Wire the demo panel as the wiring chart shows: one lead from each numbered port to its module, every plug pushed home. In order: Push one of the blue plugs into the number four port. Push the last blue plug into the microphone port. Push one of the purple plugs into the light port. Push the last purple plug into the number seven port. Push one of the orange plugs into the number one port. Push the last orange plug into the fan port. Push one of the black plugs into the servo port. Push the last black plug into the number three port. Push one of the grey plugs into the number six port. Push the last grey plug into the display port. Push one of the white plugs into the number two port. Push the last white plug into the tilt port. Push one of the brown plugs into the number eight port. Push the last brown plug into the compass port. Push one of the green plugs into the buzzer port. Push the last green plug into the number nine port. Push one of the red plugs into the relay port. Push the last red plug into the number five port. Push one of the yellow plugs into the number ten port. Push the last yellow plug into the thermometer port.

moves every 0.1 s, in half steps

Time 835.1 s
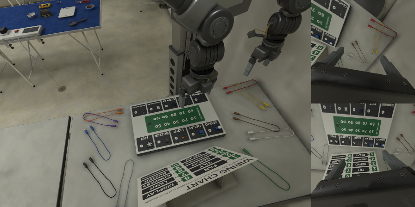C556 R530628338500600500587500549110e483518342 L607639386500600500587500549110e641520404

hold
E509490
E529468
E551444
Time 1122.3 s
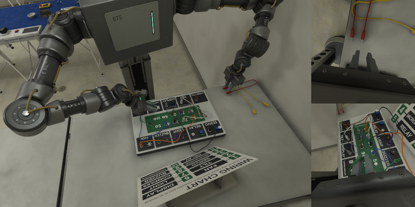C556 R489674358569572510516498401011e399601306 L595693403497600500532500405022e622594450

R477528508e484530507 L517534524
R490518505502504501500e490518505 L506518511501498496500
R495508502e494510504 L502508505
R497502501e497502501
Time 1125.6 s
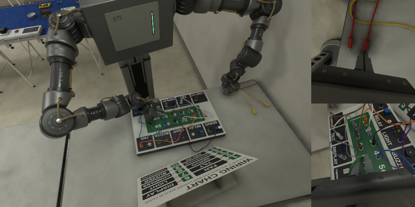C556 R500692361568573509512500401011e410618310 L596709405500600499533499406002e621601447

R500516500
R500522500
R500526500
R500524500
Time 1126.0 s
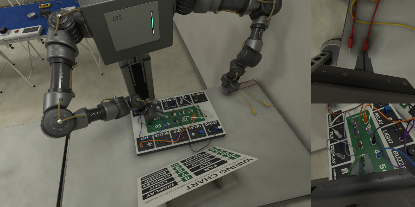C556 R500695361568573509512500401011e409620311 L596709405500600499533499406002e621601447

R500524500
hold
hold
R500510500
R500504500
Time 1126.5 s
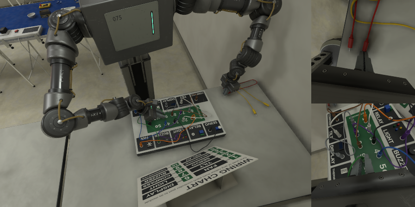C556 R500696361568572509512500401011e408622312 L596709405500600499533499406002e621601447

hold
R500502500
hold
hold
L500494500
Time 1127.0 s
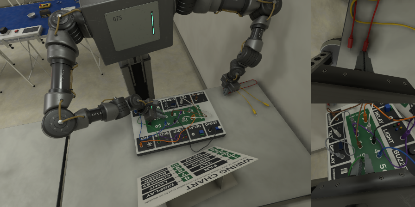C556 R500696361568573509512500401011e409621312 L596709405500600499533499406002e621601447

L500486500
L501474498
L499462497
L495444490502500501500e503472497
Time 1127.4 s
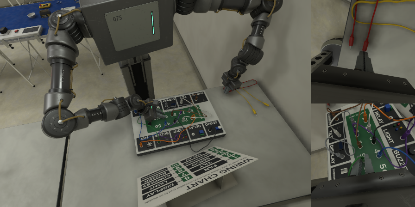C556 R500696361568573509512500401011e409621312 L596703405500600499533499406002e622599449

L493428484
L492410477
L489396474
L484386468e503452475
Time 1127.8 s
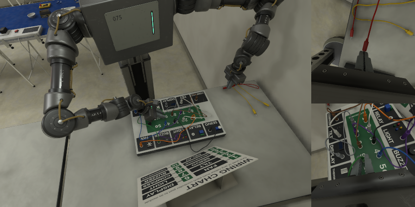C556 R500696361568573509512500401011e409621312 L594685400500600499533500406002e623592448

Re502502501 L483380461e502432462
L483374457e499412459
L484374459e489398457
L484374459e483388461
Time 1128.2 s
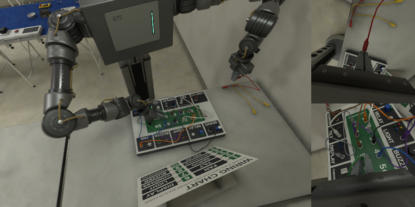C556 R500696361568573509512500401011e409621312 L591659392500600499533499406002e622575441

L482374459e473376466
L482372459502500501500e466380472
L482372459e459386478
L482372459e452390481
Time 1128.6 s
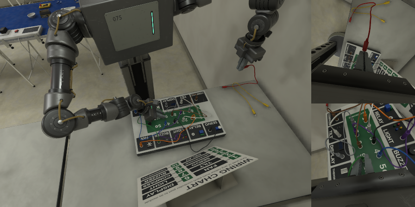C556 R500696361568573509512500401011e409621312 L587633384500600500534500406002e616550436

L483372457e446392485
L482374459e444406485
L484378459e439412485
L485386462e434416487
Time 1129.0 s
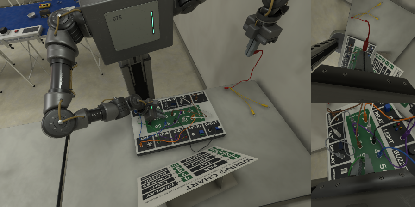C556 R500696361568573509512500401011e409621312 L583606375500600500534500406002e604529433

L487398467501500498500e437428486
L487416472e446444485
L490434477e448450490
L496452483e457462494
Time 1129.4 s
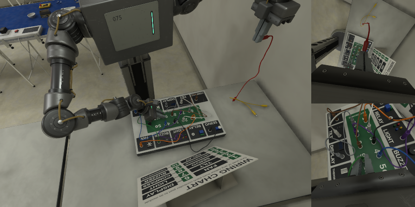C556 R500696361568573509512500401011e409621312 L581588369500600501534500406002e592516431

L497468490e474476496
L498486495e488490498
L501496498
hold
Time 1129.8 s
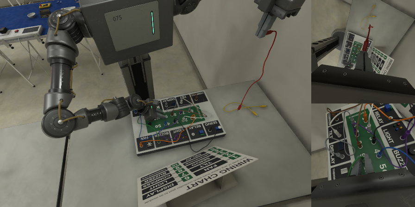C556 R500696361568573509512500401011e409621312 L580583368500600501534500406002e588513430

hold
hold
hold
hold
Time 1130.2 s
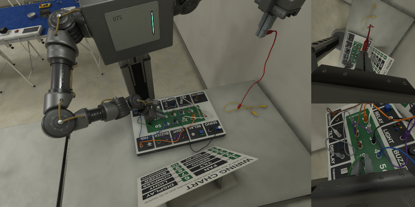C556 R500696361568573509512500401011e409621312 L580583368500600501534500406002e588513430

hold
hold
hold
hold
